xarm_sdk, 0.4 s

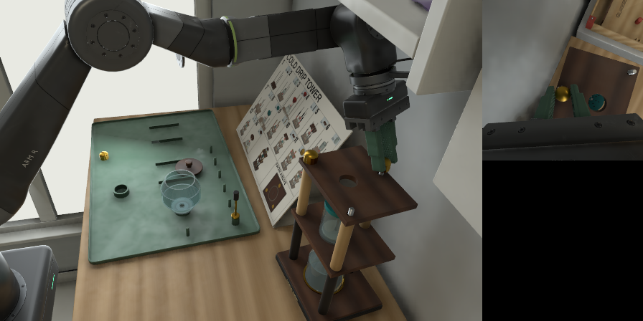R 780 -39 320, 20 -36 -91, -88 -48 0, 24. Base. Camera 416 -498 734, 19 76 -62, 97 -22 3
arm.set_servo_cartesian([779.8, -39.0, 319.7, -179.9, -24.2, -61.5])
arm.set_gripper_position(188)
base.move(0.0, 0.0, 0.0)

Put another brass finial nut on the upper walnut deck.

arm.set_servo_cartesian([780.1, -39.6, 313.6, -180.1, -23.7, -61.4])
arm.set_gripper_position(10)
base.move(-0.1, 0.0, 0.0)
